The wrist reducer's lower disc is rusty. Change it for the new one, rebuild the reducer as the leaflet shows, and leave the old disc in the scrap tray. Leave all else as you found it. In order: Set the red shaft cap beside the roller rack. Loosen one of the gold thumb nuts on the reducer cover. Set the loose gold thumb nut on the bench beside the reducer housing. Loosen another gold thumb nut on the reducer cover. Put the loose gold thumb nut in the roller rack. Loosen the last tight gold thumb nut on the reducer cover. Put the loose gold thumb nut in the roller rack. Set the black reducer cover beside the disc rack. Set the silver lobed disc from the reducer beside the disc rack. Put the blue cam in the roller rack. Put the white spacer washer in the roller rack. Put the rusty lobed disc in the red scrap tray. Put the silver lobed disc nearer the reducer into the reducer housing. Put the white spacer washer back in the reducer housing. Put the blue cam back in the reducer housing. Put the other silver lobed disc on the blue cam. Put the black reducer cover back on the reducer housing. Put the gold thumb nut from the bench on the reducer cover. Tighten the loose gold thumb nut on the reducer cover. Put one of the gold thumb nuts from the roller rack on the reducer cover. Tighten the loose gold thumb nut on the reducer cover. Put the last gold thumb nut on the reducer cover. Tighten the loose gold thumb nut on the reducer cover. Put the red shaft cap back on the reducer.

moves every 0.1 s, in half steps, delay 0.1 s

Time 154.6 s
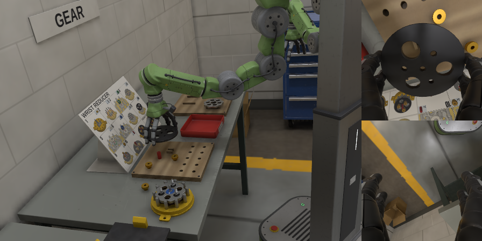C526 R637656724500600500421500438126t518426647i518574647m482574647r482426647e647621652 L456669571500600500439500421126t519573646i518431647m482431647r482573646e530628574

B504492479
hold
L497500494
hold
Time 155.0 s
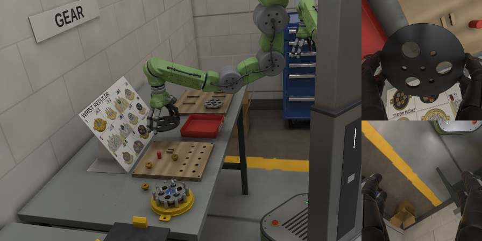C526 R649655726500600500417500444126t518426647i518574647m482574647r482426647e653621654 L457669587500600500434500425126t519573646i518431647m482431647r482573646e531628585

hold
hold
hold
hold
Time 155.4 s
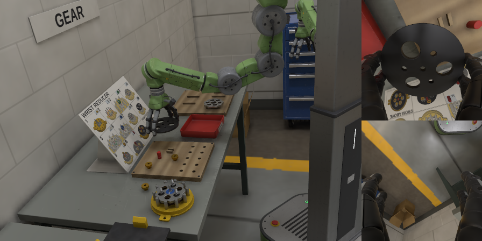C526 R648655725500600500417500444126t518426647i518574647m482574647r482426647e653621654 L457670586500600500434500425126t519573646i518431647m482431647r482573646e531628585

hold
hold
L509498521500498500500
L516500546500494500500t499489503i501530504m501524505r501466506
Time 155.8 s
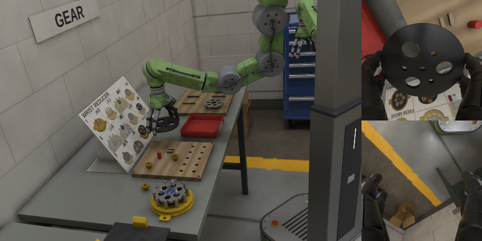C526 R649655726500600500417500444126t518426647i518574647m482574647r482426647e653621654 L457669587500600500434500425126t519573646i518431647m482431647r482573646e531628586

L520500564500492500500
L523500572500492500500
L524500576500492500500
L524500576500492500500
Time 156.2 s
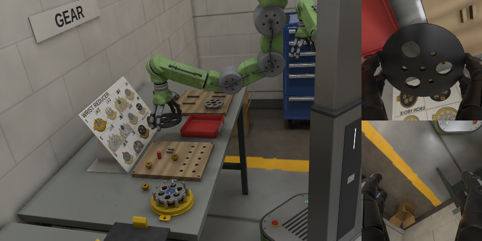C526 R649655726500600500417500444126t518426647i518574647m482574647r482426647e653621654 L460670600500600500438500422126t518573646i518431647m482431647r482573646e534630590

L523502574502492500500e509504525
L523502572502490500500e509500523
L523502572500490500500e507500525
L523502574502492500500e505502526
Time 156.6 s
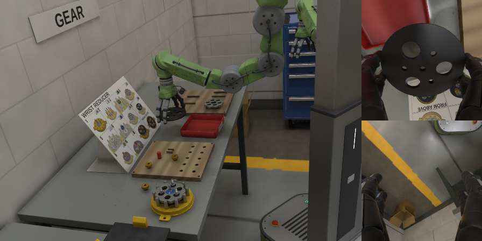C526 R649655726500600500417500444126t518426647i518574647m482574647r482426647e653621654 L465671616500600500444500417126t518573646i518431647m482431647r482573646e536631595

L523500574502492500500
L523500574502492500500
L521500574502492502500
L523500574500492500500
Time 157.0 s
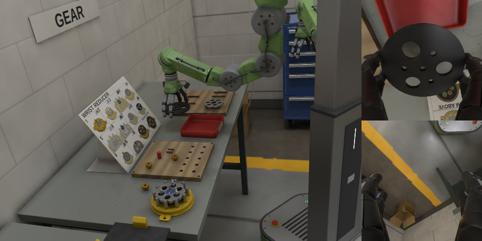C526 R649655726500600500417500444126t518426647i518574647m482574647r482426647e653621654 L470672633500600500449500414126t518573646i518431647m482431647r482573646e537632601

L523500574500492500500
L523502574502492500500
L521500574502492500500i501530504m501523504r501465506
L521500572502492502500
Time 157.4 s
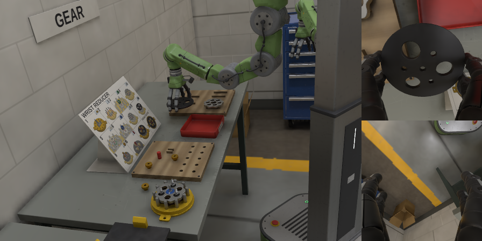C526 R649655726500600500417500444126t518426647i518574647m482574647r482426647e653621654 L475673652500600499456500410126t518573646i518431647m482431647r482573646e536632611

L523500572502490502500
L523500574502490500500
L523500572500492500500
L523502572502492500500
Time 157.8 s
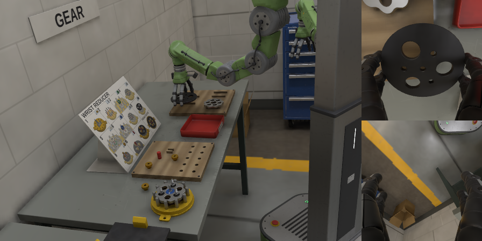C526 R649655726500600500417500444126t518426647i518574647m482574647r482426647e653621654 L480674669500600499462500407126t518573646i518431647m482431647r482573646e535631620

L523502574502492500500
L521502572502492502500
L521508570502492502500
L520520564502492502500
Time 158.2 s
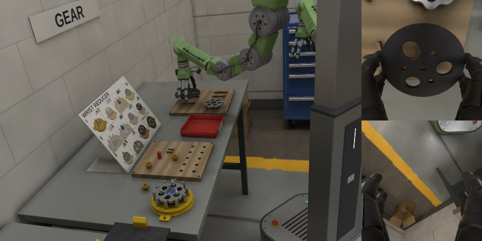C526 R649655726500600500417500444126t518426647i518574647m482574647r482426647e653621654 L485676685500600499469499405126t518573646i518431647m482431647r482573646e534628629

L513538543
L506554519502498500500
L502546504
L500528498
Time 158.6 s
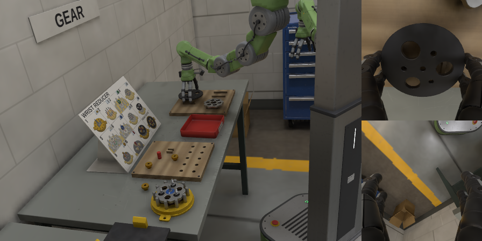C526 R649655726500600500417500444126t518426647i518574647m482574647r482426647e653621654 L487684694500600499472499404126t518573646i518431647m482431647r482573646e534627633

hold
L501502496
Li501530505m501522505r501464506
hold
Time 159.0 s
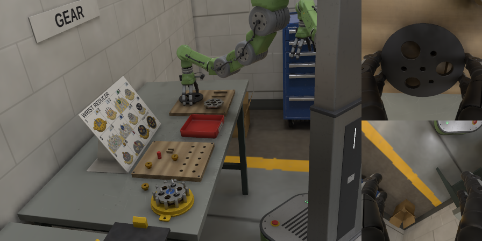C526 R649655726500600500417500444126t518426647i518574647m482574647r482426647e653621654 L487688694500600500472500404126t518573646i518431647m482431647r482573646e535628633

L500498498
hold
Li501531504m501523504r501464506
hold
L502496498
Li501531504m501522504r501464506
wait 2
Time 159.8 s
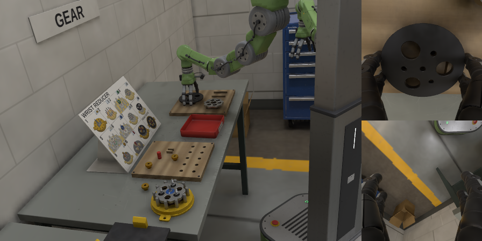C526 R649655726500600500417500444126t518426647i518574647m482574647r482426647e653621654 L487688694500600500472500404126t518573646i518431647m482430647r482573646e535628633

Li501529504m501521504r501466506
L500498498t500495502i500514504m500510503r500484505
Lt500501500i500500501m500500501r500500501
L502498498i500499500m500499500r500501500
Lt500501500i500499500m500499500r500501500
Lt500502500i500499500m500499500r500501500
Lt500503499i500498500m500498500r500502500
Lt500507496i500490496m500491496r500507496
Lt500505497i500491496
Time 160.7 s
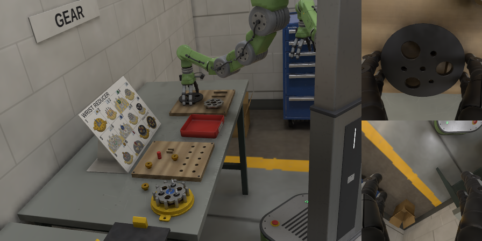C526 R649655726500600500417500444126t518426647i518574647m482574647r482426647e653621654 L487687694500600500472500404126t518579644i518425646m482425646r482578645e535628633

Li500494497m500494497r500503498
Lt500500501
Lt500499501
hold
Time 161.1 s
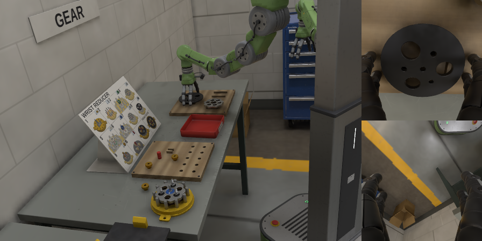C526 R649655726500600500417500444126t518426647i518574647m482574647r482426647e653621654 L487688694500600500472500404126t518582642i518419643m482420643r482582642e535628633

Lt500499500
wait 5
L499500496
hold
hold
L502494498
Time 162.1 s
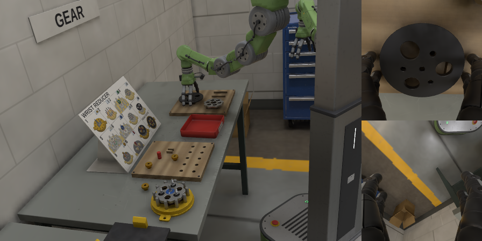C526 R649655726500600500417500444126t518426647i518574647m482574647r482426647e653621654 L487688694500600500472500404126t518581643i518419643m482419643r482581643e535628633

L502482498
L501466496
L501440494
L500422488500498500500
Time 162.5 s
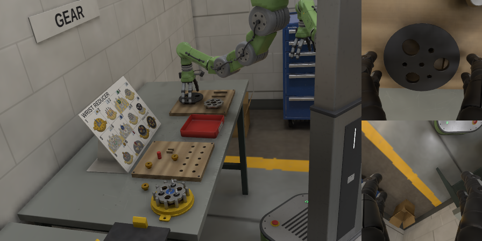C526 R649655726500600500417500444126t518426647i518574647m482574647r482426647e653621654 L487680693500600500472500404126t518581643i518419643m482419643r482581643e535627632

L501432458500494500500
L503456427498490500500
L502480419498490498500
L501494429498490498500
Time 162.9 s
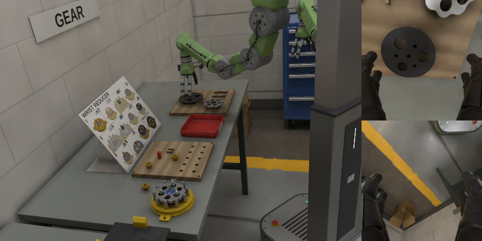C526 R649655726500600500417500444126t518426647i518574647m482574647r482426647e653621654 L487670681499600501477501403126t518581643i518419643m482419643r482581643e537629625

L500498456
hold
hold
hold
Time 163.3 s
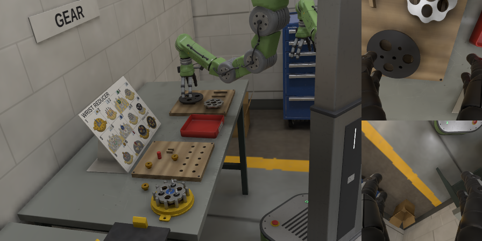C526 R649655726500600500417500444126t518426647i518574647m482574647r482426647e653621654 L487670675500600500480500402126t518581643i518419643m482419643r482581643e538630622

L502500498 B500500501
B498504509
B494510524
B490516540
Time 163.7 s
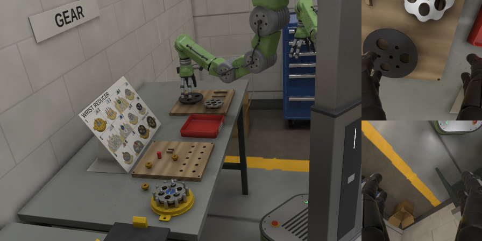C526 R646656726500600500418499443126t518426647i518574647m482574647r482426647e652621654 L486670672500600499482499402126t518581643i518419643m482419643r482581643e537630620

B487521552
B485525562
B484527567
B484526566
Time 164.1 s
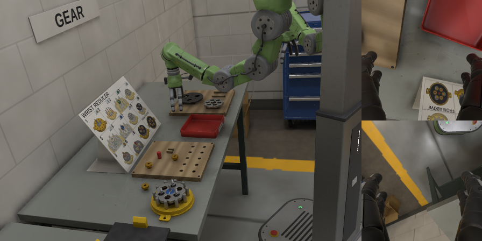C526 R615655714500600500431500428126t518426647i518574647m482574647r482426647e635621645 L468670630500600500501500400126t518581643i518419643m482419643r482581643e529630589

B485524560
B487520552
B490515539
B494509523
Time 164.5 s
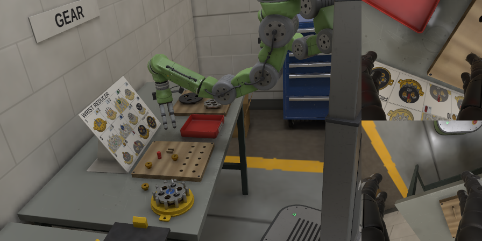C526 R592655701500600500443500418126t518426647i518574647m482574647r482426647e623621637 L460670595500600500517500401126t518581643i518419643m482419643r482581643e527630564

hold
hold
hold
hold
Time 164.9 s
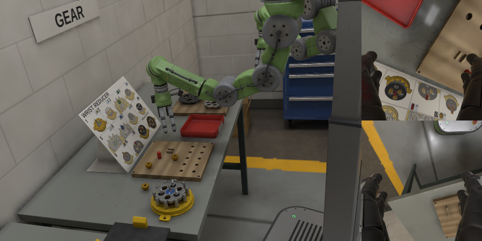C526 R590655701500600500444500417126t518426647i518574647m482574647r482426647e622621636 L460670593500600500519500402126t518581643i518419643m482419643r482581643e527630562

hold
hold
L503498466502504501500
L505498435502508501500
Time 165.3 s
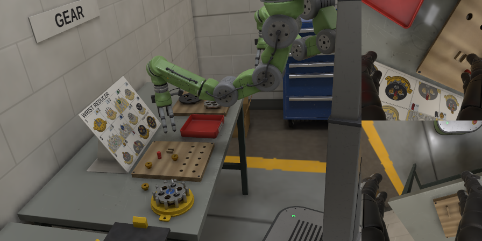C526 R591655700500600500444500417126t518426647i518574647m482574647r482426647e622621636 L460670592500600500518500402126t518581643i518419643m482419643r482581643e527630562

L506498415500510500500
L505496404500512500500
L505496398500512500500
L505496396498512499500
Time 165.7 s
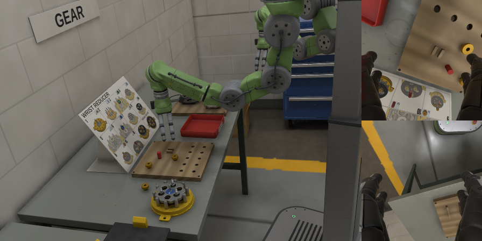C526 R591655701500600500444500417126t518426647i518574647m482574647r482426647e622621636 L461669572499600501510501400126t518581643i518419643m482419643r482581643e531632553

L507498396498512499500
L507498398498514499500
L506498400498514499500
L507496398498512499500
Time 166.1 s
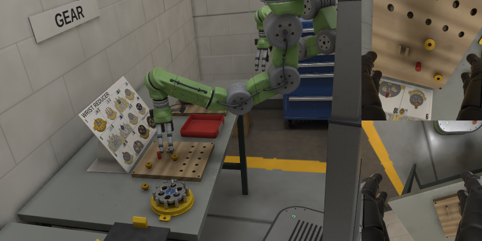C526 R591655700500600500444500417126t518426647i518574647m482574647r482426647e622621636 L462669550499600501500501400126t518581643i518419643m482419643r482581643e535632545

L505496398498512499500
L505496398498512499500
L507498398498512499500
L507496398498512499500
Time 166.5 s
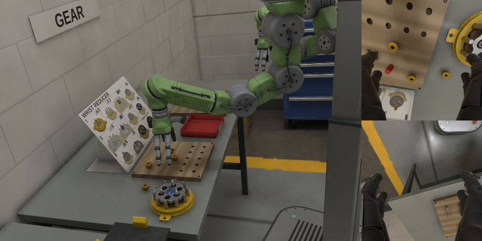C526 R590655700500600500444500417126t518426647i518574647m482574647r482426647e622621636 L463668524500600501489501401126t518581643i518419643m482419643r482581643e536629535

L507496398500512500500
L507496398500512500500
L506498400498512501500
L508500403498512501500
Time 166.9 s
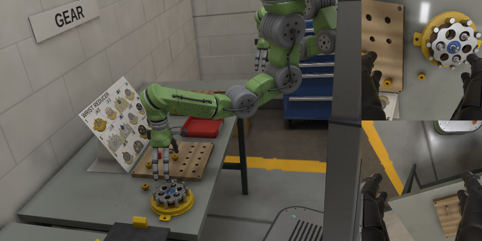C526 R590655700500600500444500417126t518426647i518574647m482574647r482426647e622621636 L464668501500600501479501402126t518581643i518419643m482419643r482581643e533627526

L506508415498510501500
L506516433498508499500
L504510464
L503502490
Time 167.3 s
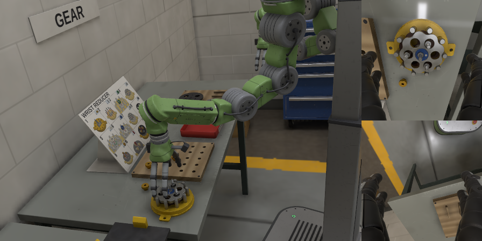C526 R590655700500600500444500417126t518426647i518574647m482574647r482426647e622621636 L465671487501600501473501404126t518581643i518419643m482419643r482581643e532626520

hold
hold
hold
hold
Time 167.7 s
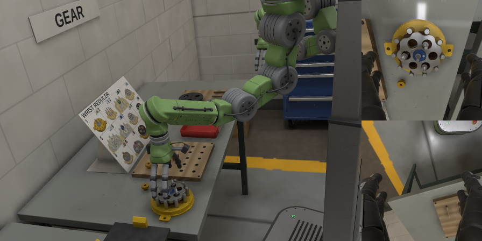C526 R590655700500600500444500417126t518426647i518574647m482574647r482426647e622621636 L465671487500600500473500404126t518581643i518419643m482419643r482581643e531626520

L502498501
L503498503
hold
hold
L502498501
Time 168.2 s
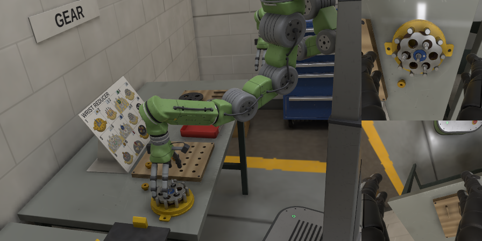C526 R590655700500600500444500417126t518426647i518574647m482574647r482426647e622621636 L465671487500600500473500404126t518581643i518419643m482419643r482581643e532626520

hold
Lt500499500i500501500m500501500r500499500e505486503
Lt500497502i500503502m500503502r500497502e507478504
Lt500495503i500505503m500505503r500494503e504484501
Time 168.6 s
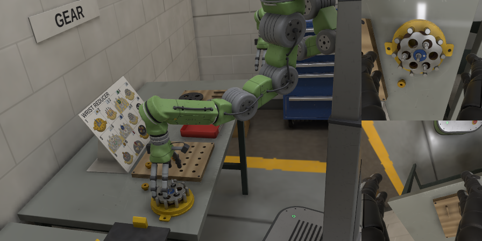C526 R590655700500600500444500417126t518426647i518574647m482574647r482426647e622621636 L464671487500600500473501404126t518580643i518420643m482420643r482580643e532625520

Lt500494503i500506503m500506503r500494503
Lt500496502
hold
Li500501501r500499501
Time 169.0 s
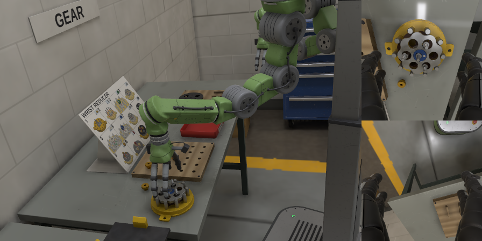C526 R590655700500600500444500417126t518426647i518574647m482574647r482426647e622621636 L465671487500600500473500404126t518574646i518426646m482426646r482575646e532623520

hold
Lt500497501i500504501m500504501r500495501
Lt500491500i500510500m500510500r500490500
L502498501499502502500t500488500i500512500m500512500r500488500
Lt500492500i500504500m500504500r500496500
L504500501t500497501i500506502m500506502r500493502
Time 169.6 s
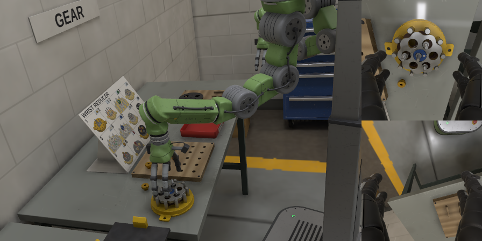C526 R590655700500600500444500417126t518426647i518574647m482574647r482426647e622621636 L464671487500600500473500404111t518564647i518437647m482437647r482564647e532624520

L504516501t500504500i500501500m500502500r500498500
L502534501t500500499i500503499
L501546502t500498499
L501546502t500494501i500505501m500506501r500494501
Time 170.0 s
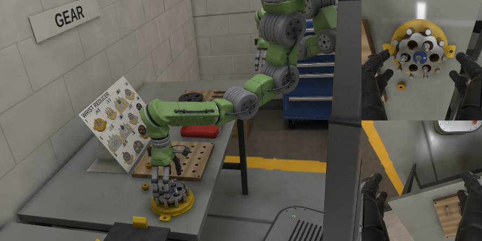C526 R590655700500600500444500417126t518426647i518574647m482574647r482426647e622621636 L464676487500600500473500404109t518564647i518439647m482439647r482561647e533627521

L502534501t500487502i500516502m500518502r500482502
L502520501t500499500i500499500m500499500r500501500
L504508501
Li500491498m500490498r500509498
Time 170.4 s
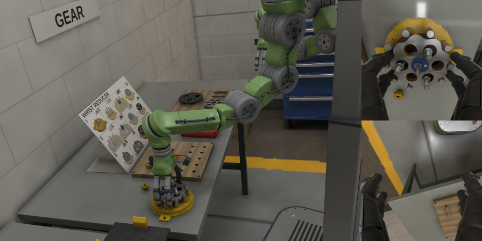C526 R590655700500600500444500417126t518426647i518574647m482574647r482426647e622621636 L464683488500600500473500404092t518555648i518447648m482447648r482553648e533629521

Li500496499m500495499
Lm500499499r500501499
hold
Lt500494500i500503500m500502500r500497500
Lt500489500i500508500m500507500r500492500
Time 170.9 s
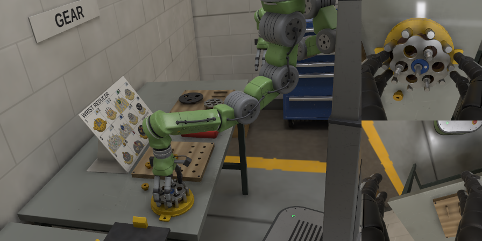C526 R590655700500600500444500417126t518426647i518574647m482574647r482426647e622621636 L464683488500600500473500404106t518560647i518439647m482439646r482561646e534629521

Lt500489500i500512500m500513500r500487500
Lt500493500i500512500m500512500r500487500
Lt500507500i500507500m500512499r500489499
Lt500501501i500507501m500507501r500493501
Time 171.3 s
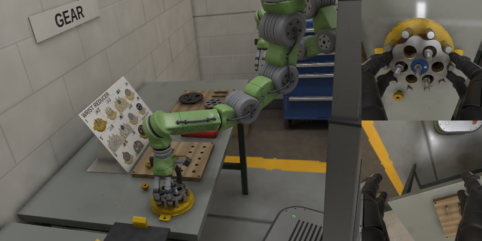C526 R590655700500600500444500417126t518426647i518574647m482574647r482426647e622621636 L464683488500600500473500404089t518552647i518447646m482447646r482552646e534629521

Lt500493501i500515501m500514501r500485501
Lt500486500i500522500m500522500r500476500
hold
Li500521499
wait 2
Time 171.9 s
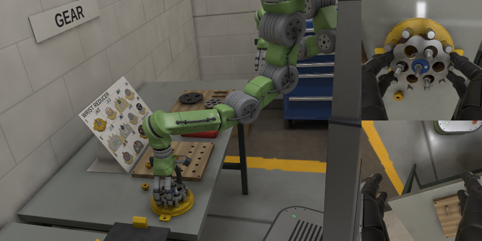C526 R590655700500600500444500417126t518426647i518574647m482574647r482426647e622621636 L464683488500600500473500404088t519553647i518449647m482449647r482552646e534629521

L502490499
L502480499
L502458501
L502442501
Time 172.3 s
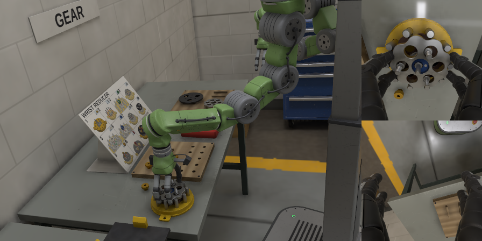C526 R590655700500600500444500417126t518426647i518574647m482574647r482426647e622621636 L465681488500600500473500404087t519553647i518449647m482449647r482552647e534629521

L502438501
L504448501
L502468501
hold
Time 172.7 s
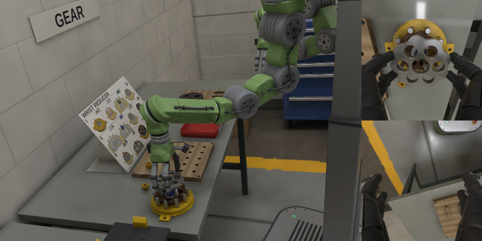C526 R590655700500600500444500417126t518426647i518574647m482574647r482426647e622621636 L465670488499600500473500404088t519553647i518449647m482449647r482552647e533624521

hold
hold
B500499499
B502497490
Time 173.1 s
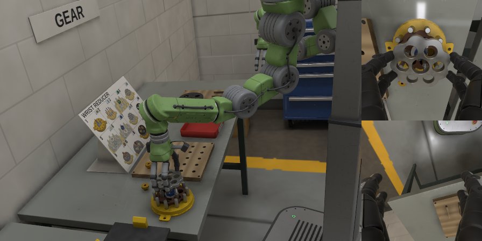C526 R590655700500600500444500417126t518426647i518574647m482574647r482426647e622621636 L464670488500600500473500404088t519553647i518449647m482449647r482552647e532623521

B504493474
B506488458
B507484445
L505492507 B508482438
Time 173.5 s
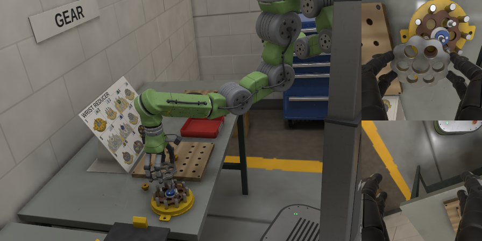C526 R607655707500600500435500424126t518426647i518574647m482574647r482426647e630621641 L456670511500600501461500408087t519553647i518449647m482449647r482552647e528624537

B509482438
B508483445
B506487456
B504492471
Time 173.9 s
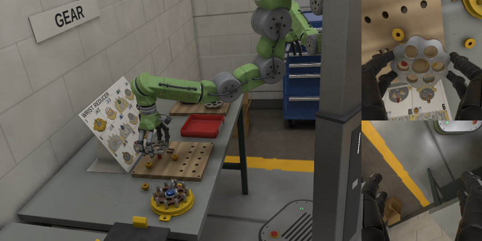C526 R630656716500600500424500435126t518426647i518574647m482574647r482426647e641621644 L451669545500600500448500415087t519553647i518449647m482449647r482552647e525623556

hold
hold
hold
hold
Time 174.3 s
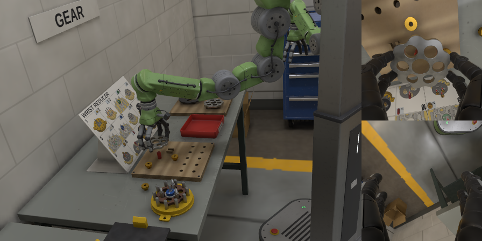C526 R634655716500600500422500438126t518426647i518574647m482574647r482426647e645621645 L450670551500600500445500417087t519553647i518449647m482449647r482552647e525624562

hold
hold
hold
hold
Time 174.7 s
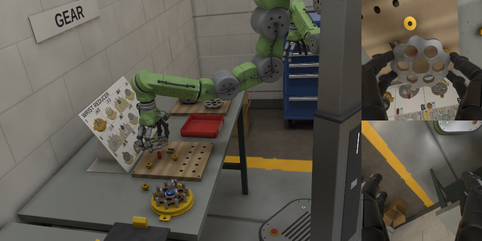C526 R634655716500600500422500438126t518426647i518574647m482574647r482426647e645621645 L450669552500600500445500417087t519553647i518449647m482449647r482552647e525624562

hold
hold
L517496529500498500500
L535498563500496500500
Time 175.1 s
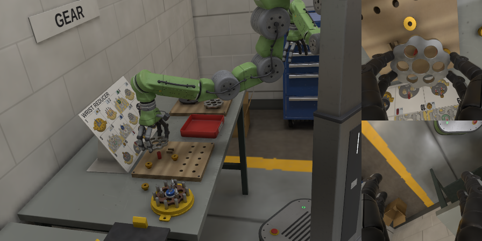C526 R634655716500600500422500438126t518426647i518574647m482574647r482426647e645621645 L451670554500600500445500416087t519553647i518449647m482450647r482553647e526624563

L546498582500496500500
L550498592500496500500
L552500594500494498500
L550500592500494498500
